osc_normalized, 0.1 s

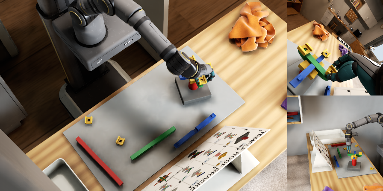R 567 167 1023, 0 0 -100, 35 94 0, 22, tips 14 25 106, 19 60 108, 2 60 109. Camera 1000 -398 2268, -37 26 -89, 62 78 -3

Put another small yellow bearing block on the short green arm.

[-0.004, -0.005, -0.001, 0.009, -0.020, 0.000, 0.81, 0.000, 0.000, 0.000, 0.000, 0.000, 0.000, 0.000, 0.000, 0.000]
